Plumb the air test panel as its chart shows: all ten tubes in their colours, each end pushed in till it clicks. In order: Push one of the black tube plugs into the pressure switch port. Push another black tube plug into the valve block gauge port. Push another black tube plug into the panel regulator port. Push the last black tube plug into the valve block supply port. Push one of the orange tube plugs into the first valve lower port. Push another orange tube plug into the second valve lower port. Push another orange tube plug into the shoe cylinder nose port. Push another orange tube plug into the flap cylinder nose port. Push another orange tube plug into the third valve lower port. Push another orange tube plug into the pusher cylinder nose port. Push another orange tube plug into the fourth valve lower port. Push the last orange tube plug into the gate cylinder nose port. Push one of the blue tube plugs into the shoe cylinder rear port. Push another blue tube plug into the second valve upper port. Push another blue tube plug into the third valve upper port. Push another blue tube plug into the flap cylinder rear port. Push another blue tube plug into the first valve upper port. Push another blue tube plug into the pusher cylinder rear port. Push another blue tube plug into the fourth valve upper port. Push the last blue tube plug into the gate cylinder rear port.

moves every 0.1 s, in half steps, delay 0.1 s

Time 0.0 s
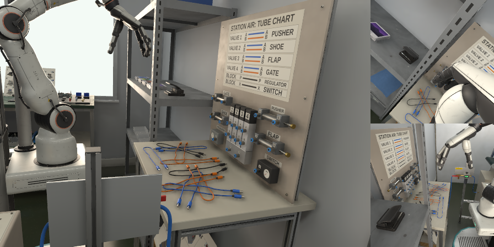C514 R434496563499600499589501546136t521485675i530648677m506649678r482650673l460647646e358481468

hold
B499495500
B495483500
R502498495 B491468500
B487456500
B486451499
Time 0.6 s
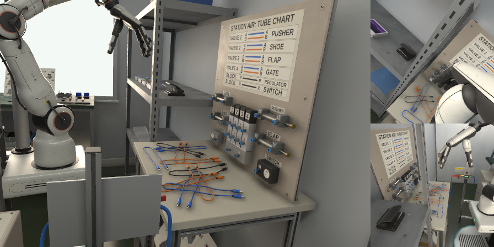C514 R436496554499600499589501546136t521485675i530648677m506649678r482650673l460647646e359481461

B487454499
B489463500
B493477500
hold
hold
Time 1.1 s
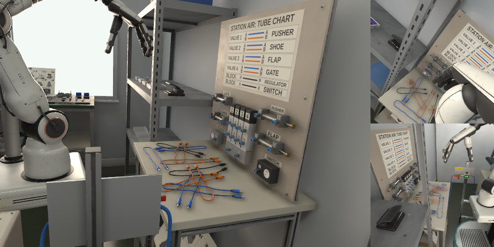C514 R440495532499600500589501546136t521484675i530648677m506649678r482650673l460647646e363481438

hold
hold
hold
hold
hold
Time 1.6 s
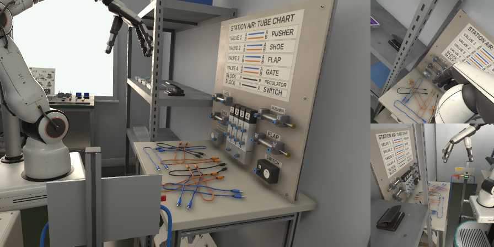C514 R440495533499600499589501546136t521484675i530648677m506649678r482650673l460647646e364481438

hold
Ri498500500m500486500r500495501
Ri495500500m500451489r500467498l501482507
Ri493500499m502423457r502420471l506440504
Ri494500499m503436437r503419436l510414471
Rm503469450r502454429l507435437
Rr501489456l503475441
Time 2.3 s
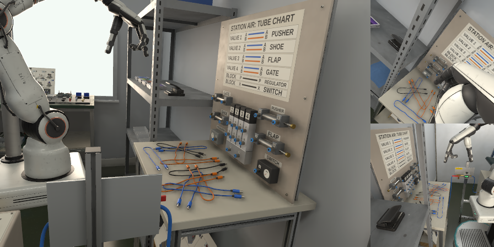C514 R440495533499600499589501546101t521484675i522648676m508565623r484559623l469564632e364481438

Rm500498491r501500485l500501472
Rm500500493l501501494
Rr501500498l501500497
R504502499t500502501i500491502r500500498l501500497
R517512494499502503500t500507501i500485502
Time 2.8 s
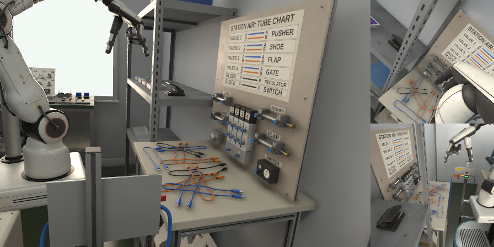C514 R440496533499600499589501546099t521484675i521648676m508562605r486557595l470555587e363481438

R536526488498506505500t500512501i500483501l500500499
R559544480497510510500t500513501i500487500
R577556471498512511500i500488500
R583562460500512511500i500487500
R580562452502512510500t500504498i500487498
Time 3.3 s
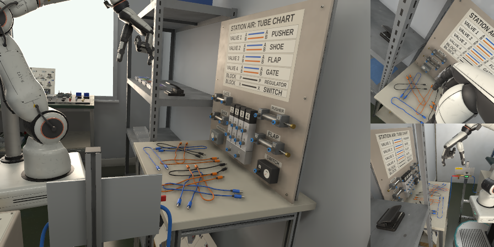C514 R454506528491600498591509539071t522500678i522622678m508562605r486557594l470555585e360479449

R576562447505514507500t500509499i500488490
R572564447506514504500t500511500i501487482
R567566445507514502500t500513500i502489482
R566568443508512499500t500512499i502490490
R563568442507512497500t500511495i502490497
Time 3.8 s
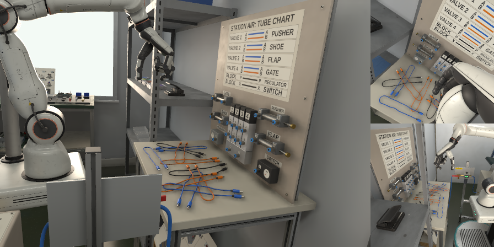C514 R473524514483598506595515529045t522515677i523600658m508562605r486557594l470555585e360477461

R561568440508512499500t500510489i501494500
R561568440508512499500t501511481i500495500
R563568440508514499500t501511484i500496500
R563568440510516498500t501509491
R559570441509514496500t501508497
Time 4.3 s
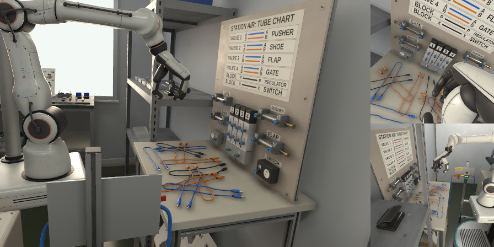C514 R491543499483597517597514520021t523534656i525591657m508562605r486557594l470555585e369475468

R558572439509516496500t501506499
R554568441511516496500t501505499
R545558449509514495500
R536548460505510496500t500503500
R525530476500506496500t500500499i500496499l501500499
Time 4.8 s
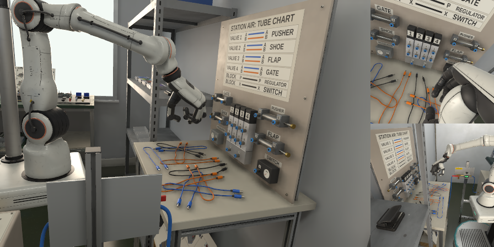C514 R506561485487595529599512508012t524542654i525590657m508562605r486557594l470555585e382474469

R517520483499504496500t500499500i500499499
R505510492t500501500i500498499
R501502497i500501500
hold
hold
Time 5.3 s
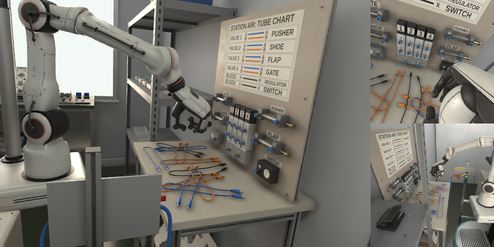C514 R509565481488595529599510506010t524544654i525589656m508562605r486557594l470555584e385474469

hold
hold
hold
R498498501
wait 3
R506506504499506503500
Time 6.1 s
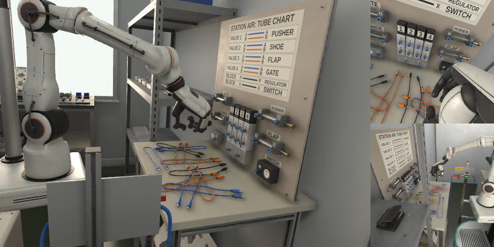C514 R509564481489595529599510506010t524544654i525590657m508562605r486557594l470555584e384474469

R514514510497512503500
R525522516494516502500
R531526520494520502500
R533528524494522502500
R533526524496522500500
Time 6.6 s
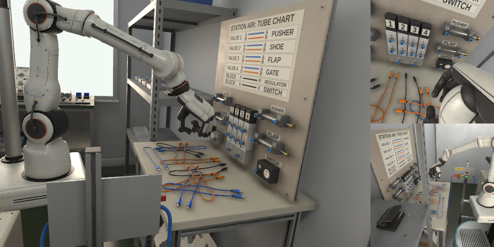C514 R516571486490596527599514489010t524544654i525590657m508562605r486557594l470555584e390474469

R531526525497522497500
R528526523496522495500
R527528520496520495500
R527528520498520494500
R528530517498520494500
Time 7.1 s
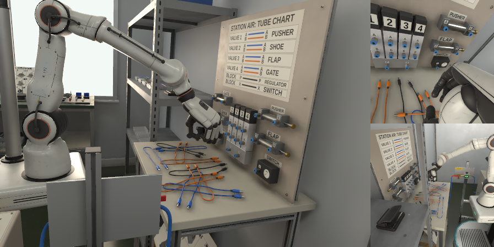C514 R525579492497597525595511469010t524544654i525590657m508562605r486557594l470555584e398475470

R528532517500520494500
R531534518500518494500
R531536520500518494500
R529534519502516493500
R529534519503516492500
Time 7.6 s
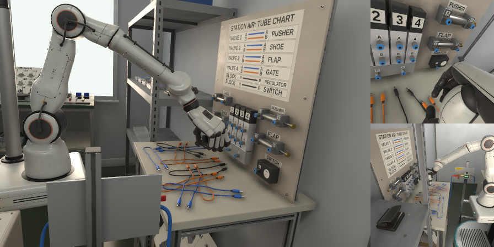C514 R534588497506597525588507454010t524544654i525590657m508562605r486557594l470555584e408477474

R524532519503518492500
R521528516503518492500t500497500i499503500
R519524516503518492500t500495500i499504500
R518526514505518490500
R521530516505518490500
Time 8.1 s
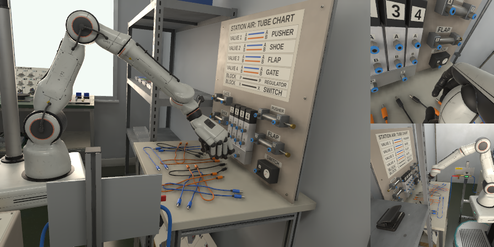C514 R541597502517595527580503440016t524540654i524593657m508562605r486557594l470555584e416480478

R525534516505516490500
R529538515503512492500
R526538512502508495500
R520532507
R512520504501502497500
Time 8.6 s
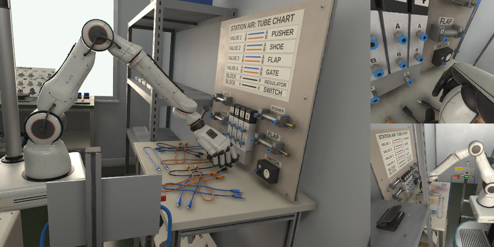C514 R548607506524593527574501432017t524539654i524594657m508562605r486557594l470555584e427486482

R505508502
R500502500
hold
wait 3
R499498496
hold
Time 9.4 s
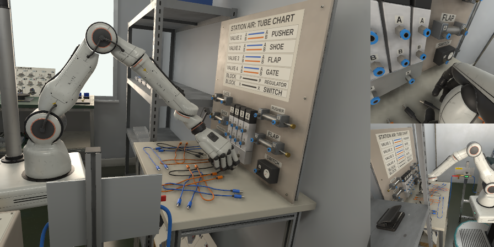C514 R549608506525593527573500432017t524539654i524594657m508562605r486557594l470555584e428486483

R497496499
hold
hold
R499500498t500505500i500497500
R500502500i500498499
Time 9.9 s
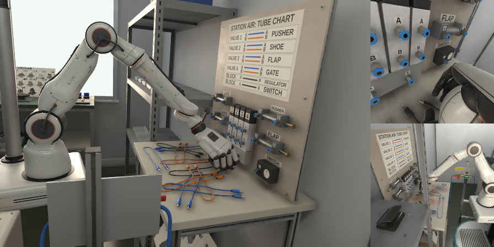C514 R549608506525593527573500432016t524540654i524593657m508562605r486557594l470555584e428486482

R502504499500502500500t501509498i501494497m500500497r500501497l500501498
R502504499t500499500i500499500m500500501r500501500l500501500
R502504499499502498500t500503498i501494498m500500499r500500499l500500499
R503504501499504498500t501508497i502489496m500500496r500500496l500500496
R501506502t500499501i500499501m500501501r500500501l500499501
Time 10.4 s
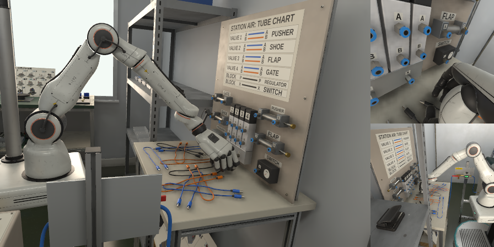C514 R550610506526593526572500430003t525548652i526585654m509561602r486557591l469556582e429487483

R500506500t500500501i500500501m500501502r500500502l501500502
R499508498t499494503i499505503m500500503r500500503
R498510501m500500502r500500501
R498510501l500500501
R499508498
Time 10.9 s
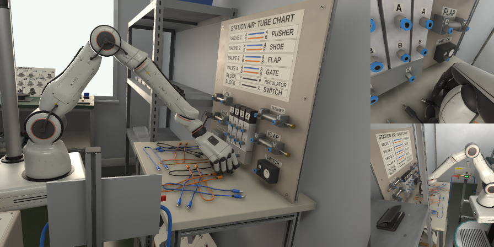C514 R550612506526593526572500430009t524545655i525588657m509561605r486557593l470556584e431488484

R499508498
R497512499
R497498499
hold
hold
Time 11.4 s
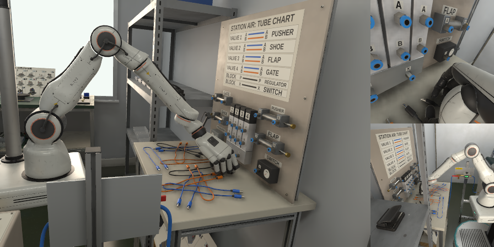C514 R550613506526593526572500430010t525544654i525589657m509562605r486557593l470556585e431489484

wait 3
Rt500506500i500495500
hold
Ri501495500
Rt500502500i501495500
R497500499t500502500i501495500
Ri500495500
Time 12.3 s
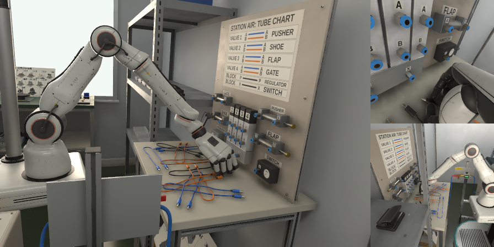C514 R550613506526593526572500430001t525550654i526583657m509562605r486557593l470556585e431489484

R500502500t499503500i500495500
Rt500501499i500498498
R497502499t500507497i501493496m500500497r500501497l501500497
Rt501512494i502488493m500500495r500500496
Rt501513494i502487493r500500496l501501496
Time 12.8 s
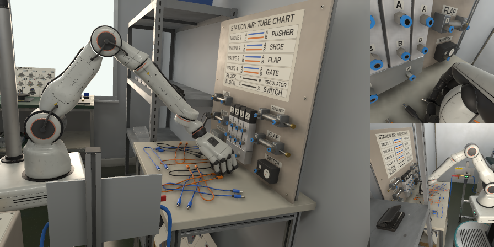C514 R550613506526593526572500430000t525552654i526578656m509562603r486557592l470556583e431489484

Rt502514494i503486493m500500495r500500496l501501496
Rt502515494m500500496r500500496
Rm500500496r500501496l500501497
Rm500500496r500501496l500501497
R500500500m500500496r499501496l500501497
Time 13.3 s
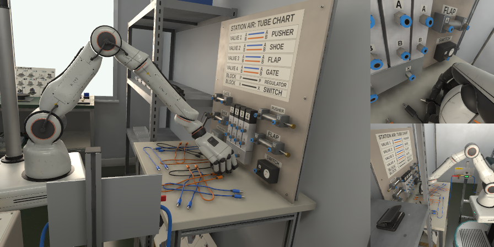C514 R550613506526593526572499430000t525553654i528578656m509562596r486558585l470557577e431489484

R499498498t502515493m500500496r499501496l500501497
R495492498m500501496l500501497
R492484495
R486472492502502499500t501511494i500490494m500502498r500502498l500501498
R485462489503506501500t501506497i499494497m500502498
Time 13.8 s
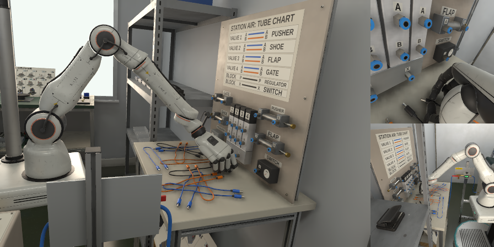C514 R549611506526593526571499430000t525553654i528578657m509563590r486559581l469559573e428487483

R490456485504510505500
R496456484505516509500t501508496i501493496r499501499
R504460483509522514500t502509495i502491495
R511462483516524520500t502511494i502490494
R514454482521524522500t502512494i503488494m500499501r500501500
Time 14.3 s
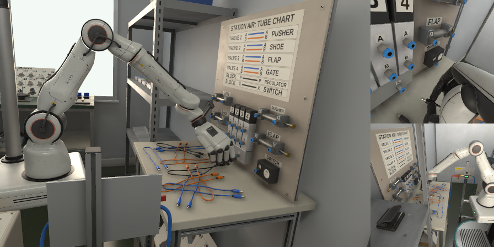C514 R548601502525593528562507422000t525553654i526578657m509565588r485561579l469560572e425485481

R513444478526522522500t502514493i503487493
R511444468531520525500i502487492
R515454460537518524500t501516492i501485492
R524478457542516525500
R531502452545512523500
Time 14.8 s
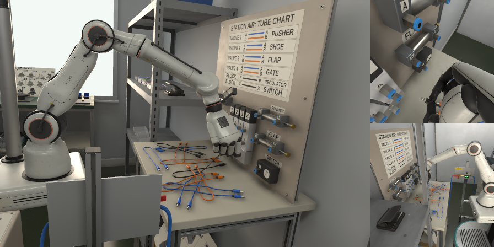C514 R551588496513587547539539417000t525553654i527577657m509564589r486561579l469560572e429486476

R528518449546510521500
R521526443548510518500
R510528443549510516500
R505528440550508513500
R507524450544508509500
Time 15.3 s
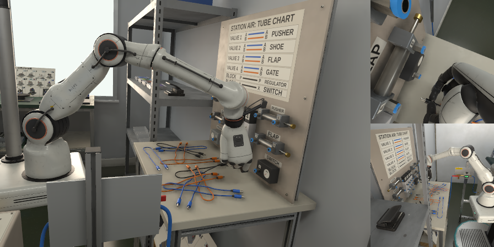C514 R557592484505557582517580443000t525553655i528577657m509564589r486561579l469560572e446500460

R512522459536508505500
R520522473527506503500
R525522486517502500500
R520518497508502499500t502514493i501487493
R511512502504502499500t502515492i501486492
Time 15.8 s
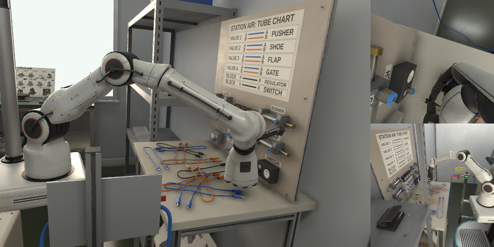C514 R563597477506534594511593465000t525553655i528577657m509564589r486561579l469560572e455512451

Rt502516491i501485491
R500500500t502512494i501489494m500501499
Rt502510495i502492495
Rt501508497i501494497
hold
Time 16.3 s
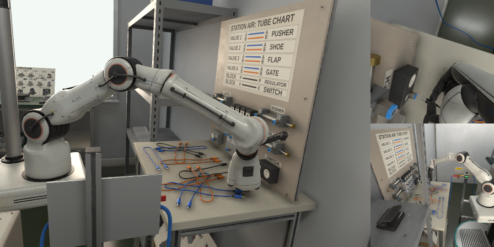C514 R564598477507533594511593466000t525553655i526577657m509565588r486561579l469560572e455512451

hold
R497498503t502508496
hold
hold
hold
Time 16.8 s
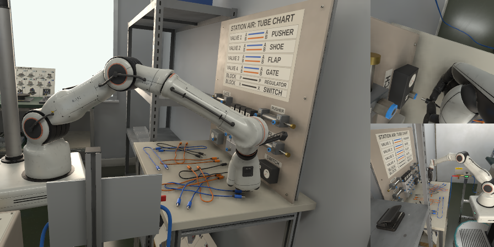C514 R564598477507533594511593466000t525553655i526578657m509565588r486561579l469560572e455512451

hold
hold
R501496502500496500500t501509496i501493496m500499501
R505498502500494500500t501509495i501492495
R508498503500492500500
R506498504500492500500t502511494i502490494
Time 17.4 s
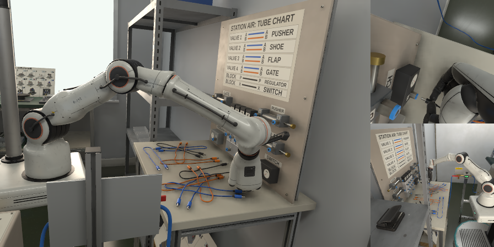C514 R565598478504534594512593466000t525553655i526578657m509564589r486561579l469560572e457515451

Rt502509496i502492496
Rt502511495i502490495
Rt501509495i501492496
hold
hold
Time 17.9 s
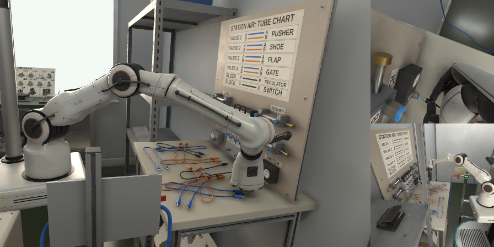C514 R566598478502534594513593467000t525553655i526578657m509564589r486561579l469560572e458517451

hold
hold
R500496500
R503496501
R503496503
R503498503
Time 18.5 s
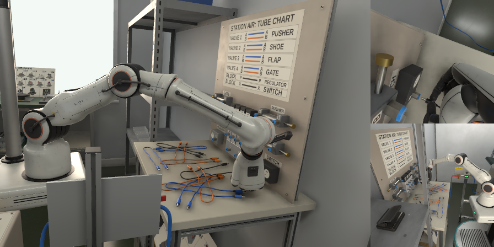C514 R566598478502534594513593467000t525553655i526578657m509564589r486561579l469560572e459518451

hold
R503496501
R503496503
R503498503
Rt502510495i502491495
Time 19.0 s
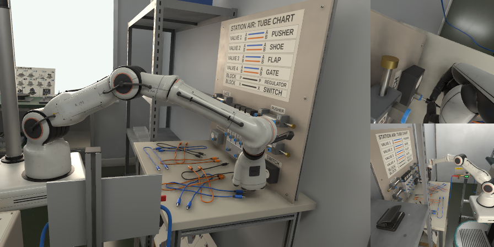C514 R568598478502534594513593466000t525553655i526578657m509564589r486561579l469560572e459519451

Rt502512494i502489494
Rt503514493i503487493
Rt503516492i503485492
Rt503518491i503484491
Rt504520489i503482489
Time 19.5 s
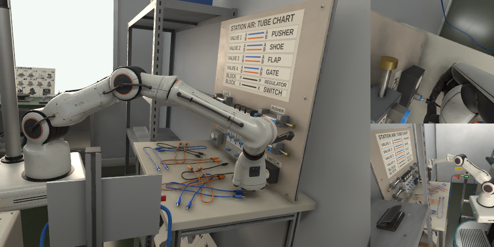C514 R568598478502534594513593467000t524553654i526578657m509564589r486561579l469560572e459519451

R496496501
R492496501
R489498500
Rt503515492i503486492m500501499
Rt502511495i502490495m500501498r500501498l500500499
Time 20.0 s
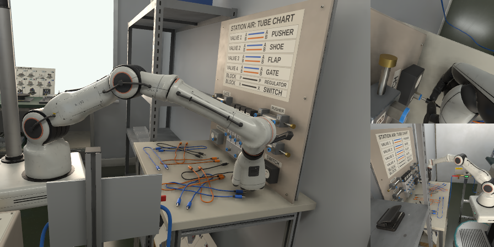C514 R567598478502533594513593467000t525553655i526578657m509564589r486561579l469560572e459518451

Rt501509496i501492496r500501499
Rt501509495m500499500l501500500
Rm500500501
hold
R496500501
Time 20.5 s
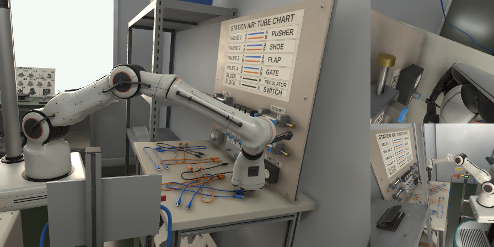C514 R567598478502533594513593467000t525553655i526578657m509564588r486562579l469560571e459518451

R497500503
R499500503
R501498504
R503498503
R503496503
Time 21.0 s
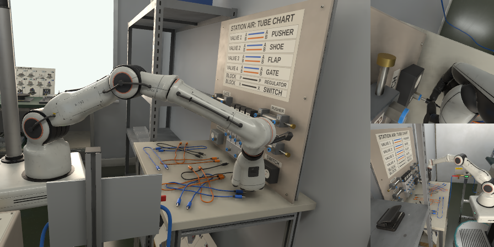C514 R567599479502534594513593467000t525553655i526578657m509564588r486562579l469560571e459518451

hold
R498498501
hold
hold
hold
R499496503
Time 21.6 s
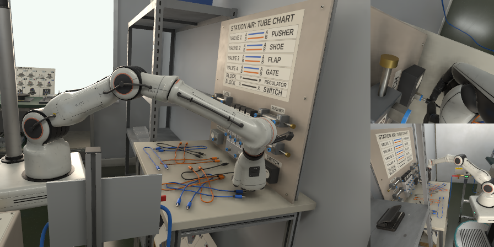C514 R568599479502533594513593467000t525553655i526578657m509564588r486562579l469560571e459519451

R501496502
R501496502
R501496502t502511494i502490494r500499501
R501496504t502513493i502488493
R503494503t503515492i503486492
